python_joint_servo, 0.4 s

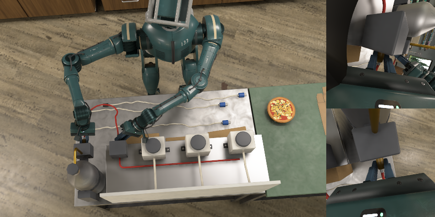R joints 114 66 -102 82 -98 83 -165, 548 -481 215, 37 -18 -91, -3 -98 18, 18. L joints 90 -20 -79 42 90 -42 68, 557 -310 212, 31 -76 -56, -1 -60 80, 18. Torso joints 314. Base. Camera 1004 -98 1804, -35 1 -94, 10 100 -2
right.servo_j([1.986, 1.152, -1.777, 1.427, -1.704, 1.446, -2.884])
right.gripper.move(0.018)
left.servo_j([1.576, -0.357, -1.384, 0.728, 1.566, -0.733, 1.179])
left.gripper.move(0.018)
torso.move(0.314)
base.move(0.000, 0.000, 0.000)

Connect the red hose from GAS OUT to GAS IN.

right.servo_j([1.985, 1.153, -1.778, 1.428, -1.704, 1.444, -2.883])
right.gripper.move(0.037)
left.servo_j([1.576, -0.354, -1.386, 0.735, 1.562, -0.729, 1.183])
left.gripper.move(0.044)
